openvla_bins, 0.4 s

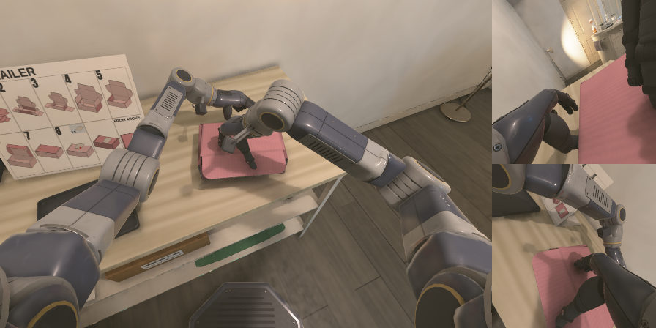R -24 -29 597, 4 60 80, -71 -54 44, 96, tips 15 -12 123, 21 104 125, 4 106 125, -12 107 122, -28 104 103. L -5 -144 756, 36 57 74, -89 45 9, 46, tips 15 -16 124, 24 -77 126, 7 -77 125, -10 -40 66, -21 -39 60. Base. Head 0 55. Camera 594, 0 -57 -82

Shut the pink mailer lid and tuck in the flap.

124 137 142 139 117 134 255 128 128 128 128 129 127 128 128 128 128 128 128 128 128 128 128 129 128 128 128 128 123 128 128 128 128 128 128 128 128 128 128 128 128 128 128 128 128 128 128 128 128
